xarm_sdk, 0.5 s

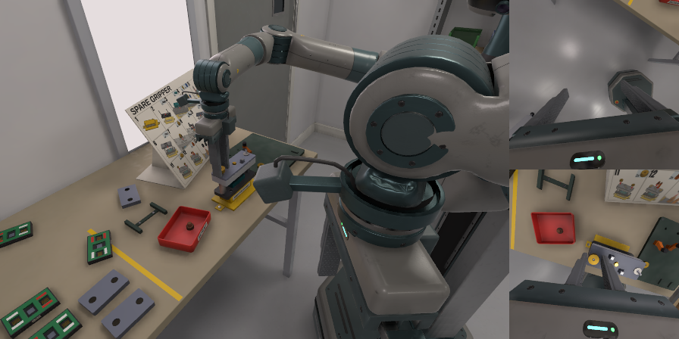R 643 -68 138, 0 -1 -100, -42 -91 1, 34. L 462 429 276, 0 0 -100, 0 -100 0, 128. Base. Camera 563 588 604, -2 -81 -59, -100 3 -1
right.set_servo_cartesian([643.3, -67.7, 138.2, 179.6, 0.0, -24.7])
right.set_gripper_position(226)
left.set_servo_cartesian([462.1, 429.3, 275.9, 179.9, 0.1, 0.1])
left.set_gripper_position(850)
base.move(0.0, 0.0, 0.0)

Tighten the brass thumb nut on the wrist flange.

right.set_servo_cartesian([643.4, -67.9, 137.7, 180.1, 0.0, 43.7])
left.set_servo_cartesian([462.2, 429.1, 275.9, 180.0, 0.1, 0.1])
base.move(-0.1, -0.1, 0.0)
